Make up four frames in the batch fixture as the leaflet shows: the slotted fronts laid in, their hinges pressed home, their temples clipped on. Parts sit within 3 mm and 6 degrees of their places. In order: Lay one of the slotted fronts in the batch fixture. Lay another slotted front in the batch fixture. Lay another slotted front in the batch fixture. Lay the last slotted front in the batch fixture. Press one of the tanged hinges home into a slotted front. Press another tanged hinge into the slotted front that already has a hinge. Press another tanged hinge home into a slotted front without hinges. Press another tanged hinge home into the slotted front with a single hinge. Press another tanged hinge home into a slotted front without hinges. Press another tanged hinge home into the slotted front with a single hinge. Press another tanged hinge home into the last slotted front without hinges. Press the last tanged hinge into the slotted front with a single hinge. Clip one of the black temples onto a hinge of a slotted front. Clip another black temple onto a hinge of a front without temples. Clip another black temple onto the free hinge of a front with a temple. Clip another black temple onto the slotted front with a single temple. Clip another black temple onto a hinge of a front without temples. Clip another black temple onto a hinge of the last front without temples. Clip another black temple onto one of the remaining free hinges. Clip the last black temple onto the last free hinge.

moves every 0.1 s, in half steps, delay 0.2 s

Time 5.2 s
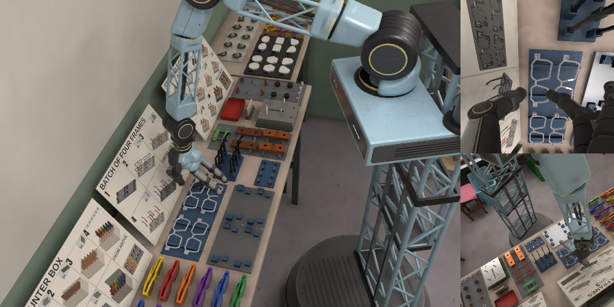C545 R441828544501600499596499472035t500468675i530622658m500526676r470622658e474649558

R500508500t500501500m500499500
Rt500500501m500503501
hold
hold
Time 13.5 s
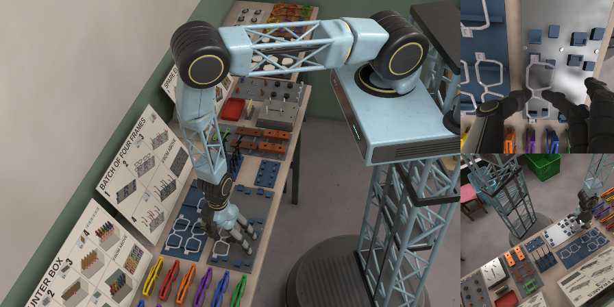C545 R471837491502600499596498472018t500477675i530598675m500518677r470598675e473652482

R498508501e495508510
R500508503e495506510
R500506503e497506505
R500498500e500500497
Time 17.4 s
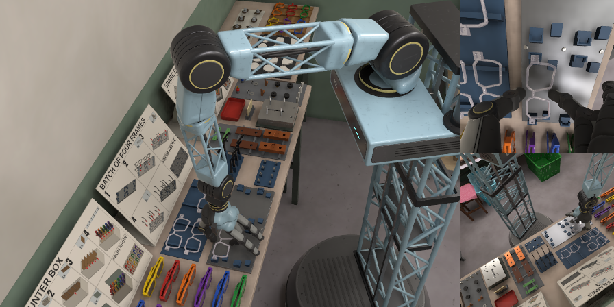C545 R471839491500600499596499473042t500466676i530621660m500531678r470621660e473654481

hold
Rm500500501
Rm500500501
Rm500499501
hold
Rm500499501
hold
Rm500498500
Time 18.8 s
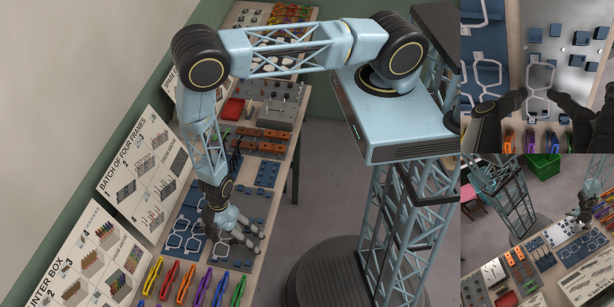C545 R471837490501600499596499473036t500469676i530624657m500529678r470624657e473653482

R488464537m500501500
R479480564
R473494585
R470500593
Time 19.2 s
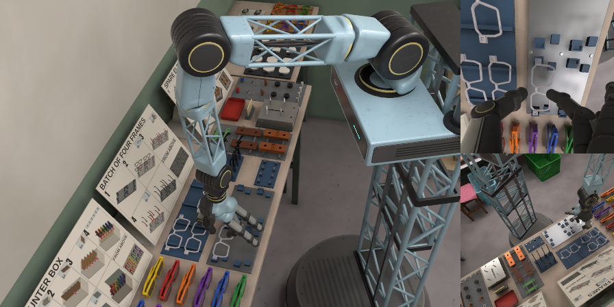C545 R469830495500600499596500473036t500469676i530624657m500528678r470624657e473646485

R471502597500502500500
R471502600
R469500599
R469498596
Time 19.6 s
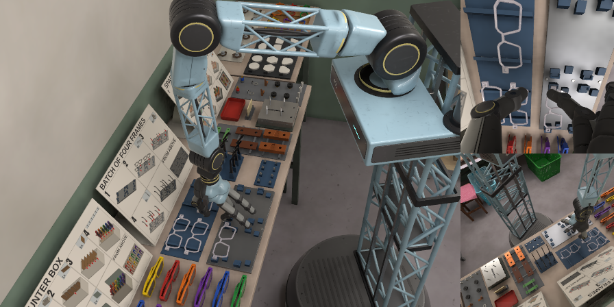C545 R463830513500600499596499473036t500469676i530624657m500529678r470624657e469645504

R473498590
R473500582
R480514562
R486526542t500499500
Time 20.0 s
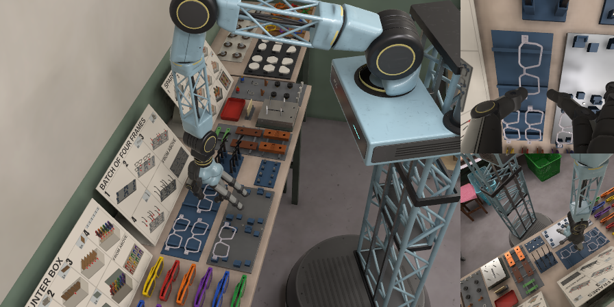C545 R458830532500600499596499473037t500469676i530624657m500529678r470624657e469645529

R496532520
R498528504
R502518499
hold
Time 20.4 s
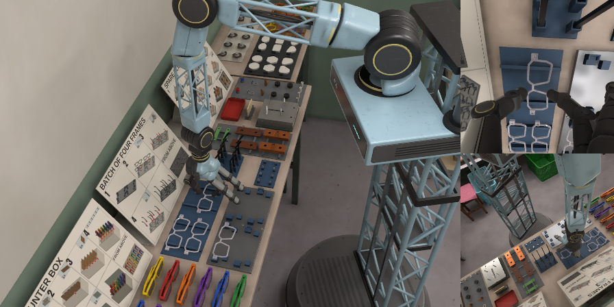C545 R455835540501600499596499472037t500469676i530624657m500529678r470624657e469650542

hold
hold
hold
hold
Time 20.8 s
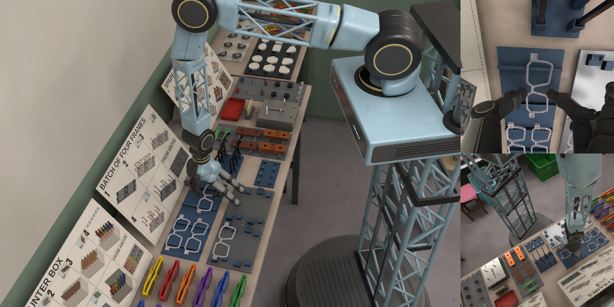C545 R455836540500600499596499472037t500468676i530624657m500529678r470624657e469652541

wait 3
R497502500
R497508500
R498512501502500499500
R500514503
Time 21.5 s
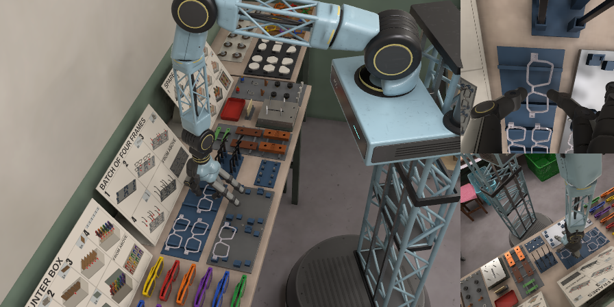C545 R455836540500600499596499472037t500468676i530624657m500529678r470624657e469652540

R500514503
R500512503
R500506500
hold
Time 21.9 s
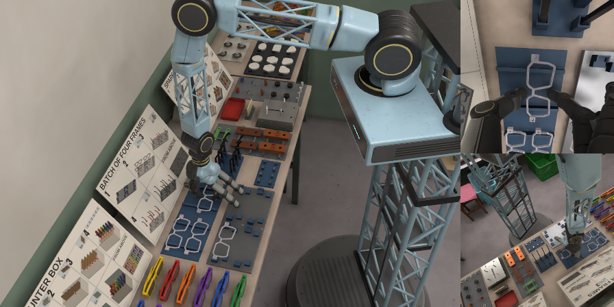C545 R455839540501600500596499472037t500468676i530624657m500529678r470624657e468655541

hold
hold
Rt500502500m500497500
Rt500505500m500494500
Rt500509500m500491500
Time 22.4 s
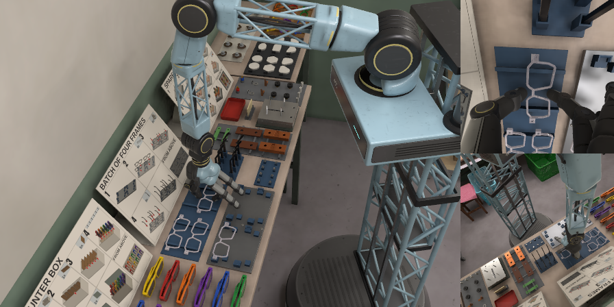C545 R455840540501600500596499472037t500468676i530624657m500529678r470624657e468655540

Rt500511500m500494500
Rt500505500m500494500
Rt500505500m500495500
Rt500501499m500496498
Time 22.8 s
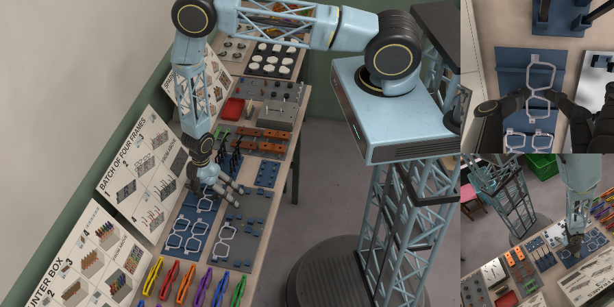C545 R455840540501600500596499472023t500475676i530624657m500522679r470624657e468655540

Rt500504498i500495504m500492496r500495504
Rt500505498i500493506m500492496r500493506
Ri500493506m500492497r500493506
Ri500492506r500492506
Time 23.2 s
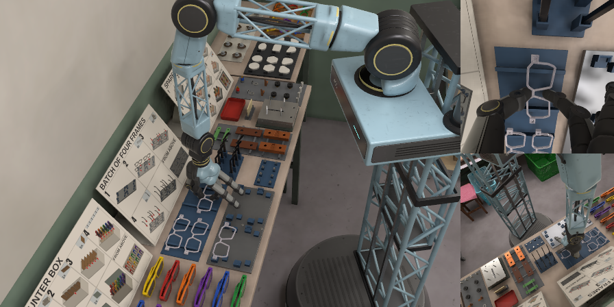C545 R455840540501600500596499472020t500477676i530624658m500520678r470624658e468655540

Ri500492506r500492506
Ri500492506m500495499r500492506
Ri500492505r500492505
Rt500503499i500492505r500492505
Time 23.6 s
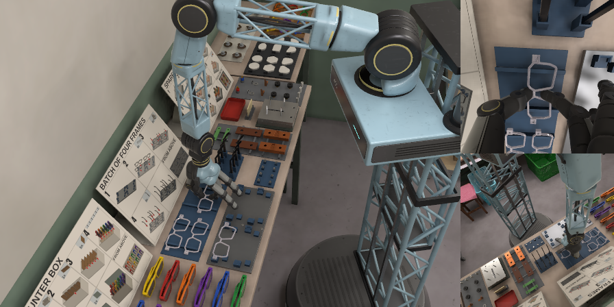C545 R455840540501600500596499472013t500479675i530614665m500516676r470614665e468655540

Rt500504499
Ri500494503r500494503
hold
Ri500496502m500495499r500496502
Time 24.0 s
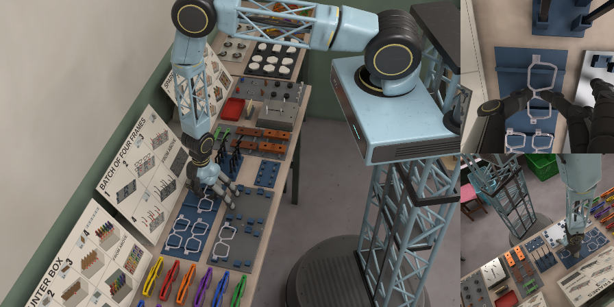C545 R455840540501600500596499472013t500480675i530605671m500516677r470605671e468655540

hold
hold
R500490500
R500480500
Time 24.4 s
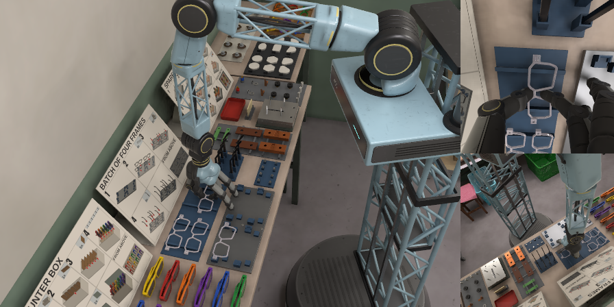C545 R455840540501600500596499472012t500480675i530601673m500516677r470601673e468655540

R503466497
R513462494
R528468486
R552484478
